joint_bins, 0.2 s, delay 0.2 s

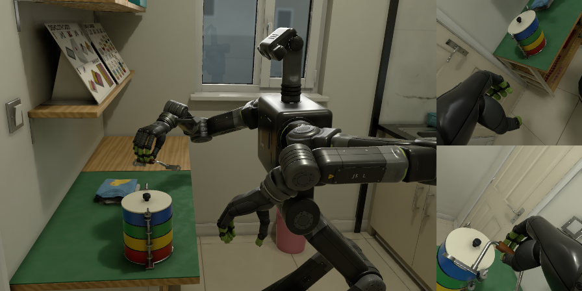R joints 62 34 -50 118 60 -53 14, 468 20 283, 27 42 -87, 46 73 50, 12, tips 14 33 125, 21 61 125, 4 60 126, -12 58 122, -28 57 109. L joints 78 130 -72 130 121 -56 -35, 226 435 245, 1 -1 -100, -87 50 -1, 50, tips 15 -15 125, 21 -79 126, 4 -80 125, -13 -79 122, -27 -82 109. Torso joints 271. Base. Camera 383 1162 700, -12 -94 -31, -99 11 3

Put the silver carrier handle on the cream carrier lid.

128 128 128 128 128 128 128 0 128 128 128 128 128 128 128 128 128 128 128 128 128 128 128 128 128 128 128 128 128 128 133 128 128 128 128 128 128 128 128 128 128 128 128 128 128 128 128 128 130 128
